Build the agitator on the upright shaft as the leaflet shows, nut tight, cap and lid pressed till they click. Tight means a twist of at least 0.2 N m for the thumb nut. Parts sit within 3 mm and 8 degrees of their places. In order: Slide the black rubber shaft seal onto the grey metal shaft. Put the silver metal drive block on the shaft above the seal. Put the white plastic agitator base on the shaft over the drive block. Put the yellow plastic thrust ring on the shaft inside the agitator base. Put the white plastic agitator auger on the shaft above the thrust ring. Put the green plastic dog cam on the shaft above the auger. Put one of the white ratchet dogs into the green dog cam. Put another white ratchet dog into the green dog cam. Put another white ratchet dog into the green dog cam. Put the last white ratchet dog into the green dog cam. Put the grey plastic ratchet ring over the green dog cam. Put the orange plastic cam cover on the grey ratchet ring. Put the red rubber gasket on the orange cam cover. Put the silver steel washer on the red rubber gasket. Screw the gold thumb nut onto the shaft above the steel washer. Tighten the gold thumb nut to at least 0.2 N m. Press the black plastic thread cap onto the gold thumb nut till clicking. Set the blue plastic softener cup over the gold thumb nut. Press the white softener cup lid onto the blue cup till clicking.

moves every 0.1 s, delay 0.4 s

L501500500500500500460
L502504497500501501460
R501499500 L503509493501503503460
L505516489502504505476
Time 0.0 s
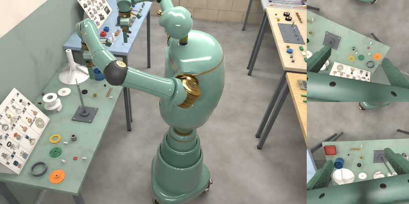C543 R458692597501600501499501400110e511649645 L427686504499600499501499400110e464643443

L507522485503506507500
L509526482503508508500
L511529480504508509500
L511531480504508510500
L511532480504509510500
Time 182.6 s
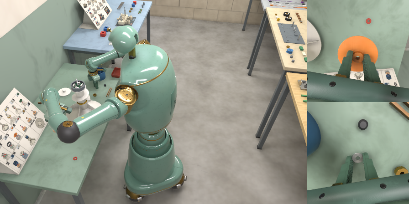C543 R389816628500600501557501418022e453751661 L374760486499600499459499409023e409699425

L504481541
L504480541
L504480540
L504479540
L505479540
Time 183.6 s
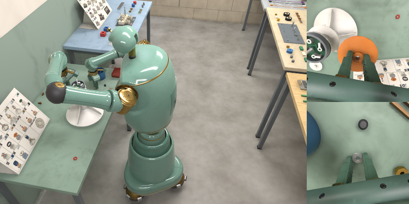C543 R389816628500600501557501418022e453751661 L378738528499600499459499409023e396679458

L505500522
L504500518
L503501514
L503502511
L502503508
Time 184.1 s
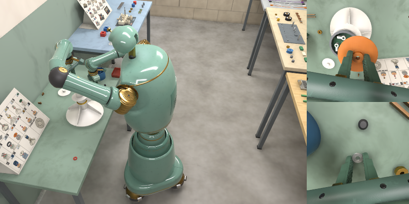C543 R389816628500600501557501418022e453751661 L381734548500600499459499409023e395675478

L502504505
L501505502
L501504501
L500502500
hold
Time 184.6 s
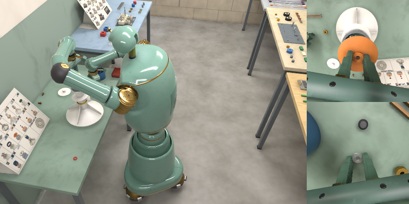C543 R389816628500600501557501418022e453751661 L383736556499600500459499409023e394675485

hold
hold
L501500500
L501501500
L500502500
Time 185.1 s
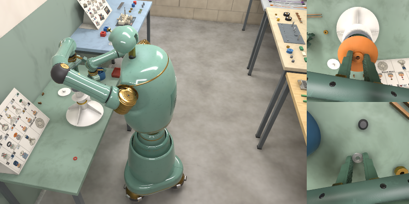C543 R389816628500600501557501418022e453751661 L383737557499600500459499409023e394676485

L500502500
L500502500
L500502500
L500502500
L501503500
L501504499
L500504499
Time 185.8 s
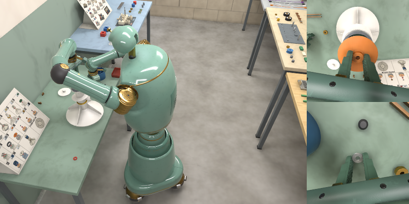C543 R389816628500600501557501418022e453751661 L383738557499600500459499409023e394677485

L500504500
L500503500
L500502500
hold
hold
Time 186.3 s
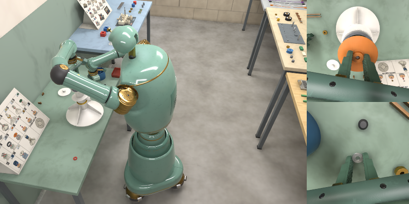C543 R389816628500600501557501418022e453751661 L383740556499600500459500409023e393677485

hold
L501500500
L501502500
L501505500
L501506501
L500507501
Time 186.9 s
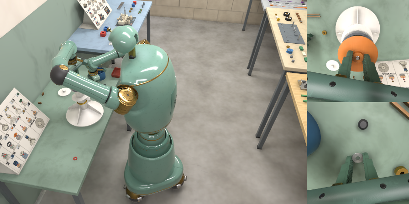C543 R389816628500600501557501418022e453751661 L383741557499600500459499409023e393678485

L500507500
L500507500
L500506500
L501505500
L501504499
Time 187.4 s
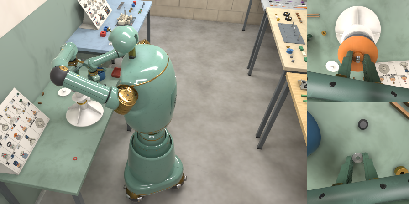C543 R389816628500600501557501418022e453751661 L383745557499600500459499409023e392679486

L500504499
L500504500
hold
L500501500
L500501500
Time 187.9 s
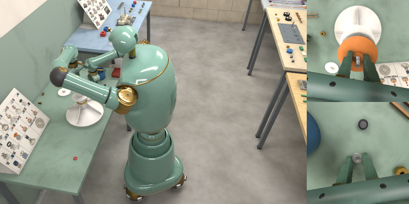C543 R389816628500600501557501418022e453751661 L383748557499600500459499409023e391681486

hold
hold
L501501500500500500514
L501501500500500500511
L500501500
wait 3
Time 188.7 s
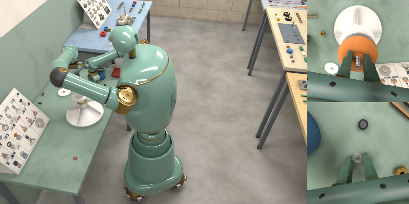C543 R389816628500600501557501418022e453751661 L383749557499600500459499409031e391682486

L500496499
L500489499
L501478500
L502469499
L501472488
L498485471
L497497459
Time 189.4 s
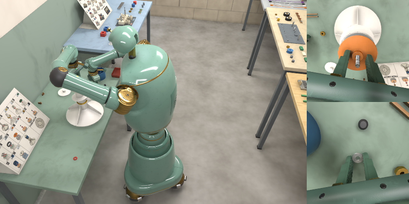C543 R389816628500600501557501418022e453751661 L383747557499600500459499409034e391681485

L497502455
L499509456
L500520458
L501527460
L502528463
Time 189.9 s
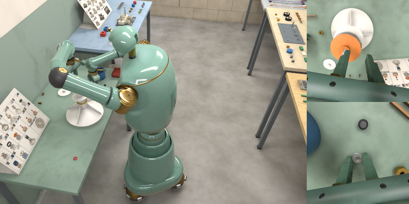C543 R389816628500600501557501418022e453751661 L383737546499600500459500409034e394675474

L503527464
L503526464
L502526463
L502527462
L503527463
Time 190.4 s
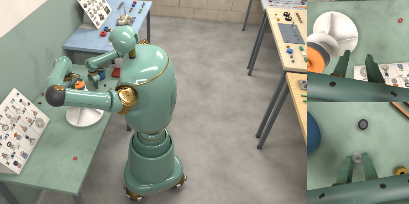C543 R389816628500600501557501418022e453751661 L383749521499600500458500409034e397685449

L504527463
L503527463
L502528463
L501531465
L501534470
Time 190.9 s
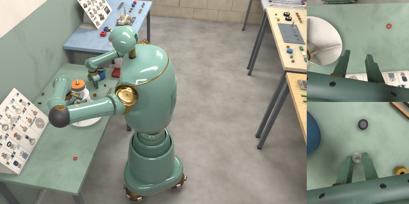C543 R389816628500600501557501418022e453751661 L384764500499600500458500409034e405698430

L501537473
L501538475
L501538476
L502537477
L503534480
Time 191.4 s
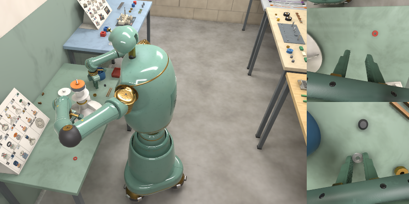C543 R389816628500600501557501418022e453751661 L385780483500600500458500409034e414708419

L502528485
L500522490
L500517495
L500514498
L500512500
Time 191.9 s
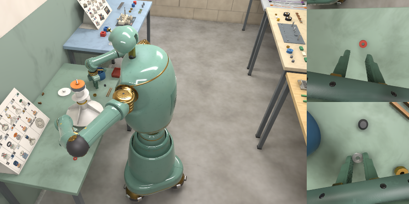C543 R389816628500600501557501418022e453751661 L386802469500600500458500409034e421718414

L499509500
L500507501
L500505501
hold
hold
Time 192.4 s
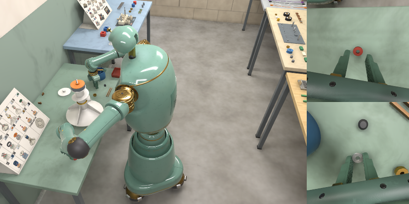C543 R389816628500600501557501418022e453751661 L386811467499600500459499409034e419720415

hold
hold
L500501500
L501501500
L501502499
L501503499
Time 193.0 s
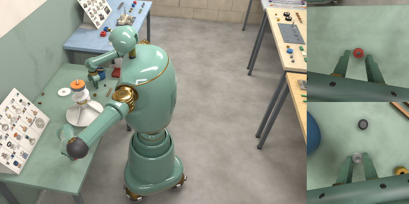C543 R389816628500600501557501418022e453751661 L385813467499600500459499409034e419721416

L501504500
L501504500
L501503499
L501502500
L500502500
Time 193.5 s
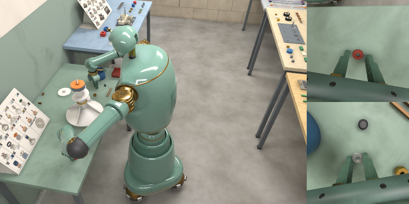C543 R389816628500600501557501418022e453751661 L386814467499600500459499409034e419721416

hold
hold
hold
L501500500500500500495
hold
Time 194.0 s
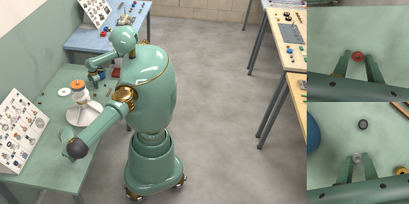C543 R389816628500600501557501418022e453751661 L386816467499600500459499409034e418722416

L500500500500500500495
hold
L500499500500500500495
hold
hold
hold
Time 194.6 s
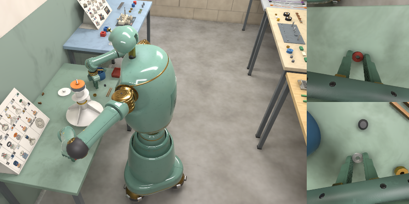C543 R389816628500600501557501418022e453751661 L386816467499600500459499409025e418722416

L500500500500500500495
hold
L501500500500500500504
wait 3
L500491501
L500482501e503491497
L500473502
